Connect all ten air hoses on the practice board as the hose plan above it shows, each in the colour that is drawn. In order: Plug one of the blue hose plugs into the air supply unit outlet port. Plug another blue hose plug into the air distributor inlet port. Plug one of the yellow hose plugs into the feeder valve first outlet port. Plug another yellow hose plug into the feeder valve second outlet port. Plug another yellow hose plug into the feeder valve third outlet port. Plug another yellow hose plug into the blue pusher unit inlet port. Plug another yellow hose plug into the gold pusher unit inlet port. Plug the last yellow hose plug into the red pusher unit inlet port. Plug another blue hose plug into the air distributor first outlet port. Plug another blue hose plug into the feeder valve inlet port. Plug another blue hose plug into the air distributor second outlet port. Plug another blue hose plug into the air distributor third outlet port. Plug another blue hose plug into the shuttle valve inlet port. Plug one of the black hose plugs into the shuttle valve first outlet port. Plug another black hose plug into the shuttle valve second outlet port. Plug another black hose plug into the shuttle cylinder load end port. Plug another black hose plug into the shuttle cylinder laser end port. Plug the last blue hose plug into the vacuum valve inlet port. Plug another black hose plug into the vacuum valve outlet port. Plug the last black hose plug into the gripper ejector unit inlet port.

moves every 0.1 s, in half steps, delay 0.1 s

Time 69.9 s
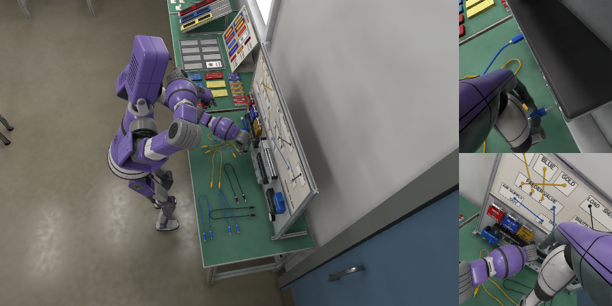C559 R494769471500600500598500519072t515488623i515606624m506544574r490540566e482714392 L557881479523592469520464409000t519465606i519444608m507455563r490457556e482820500

hold
hold
hold
L503502500e506492505
L504502501
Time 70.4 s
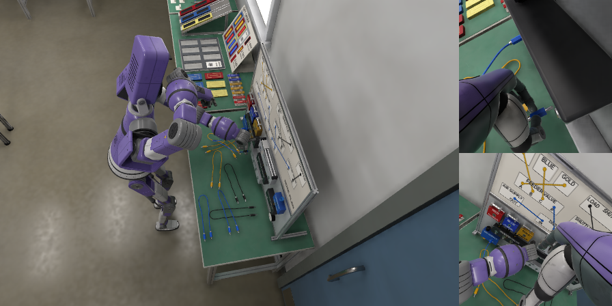C559 R494769471500600500598500519072t515488623i515606624m506544574r490540566e482714392 L557881479523592469520464409000t519465606i519444608m507455563r490457556e482819500

L506502503
hold
hold
Lt500490495
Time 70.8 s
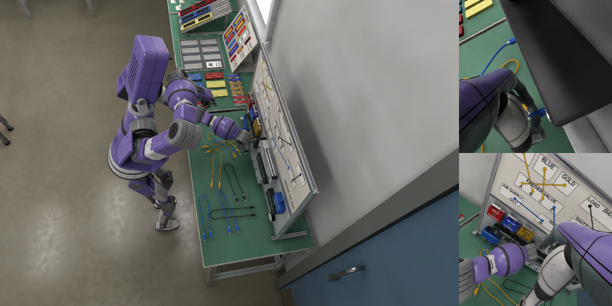C559 R494769471500600500598500519072t515488623i515606624m506544574r490540566e482714392 L558882480523592469520464409000t519465606i519444608m507455563r490457556e483819500

hold
hold
hold
L501502501e505492507
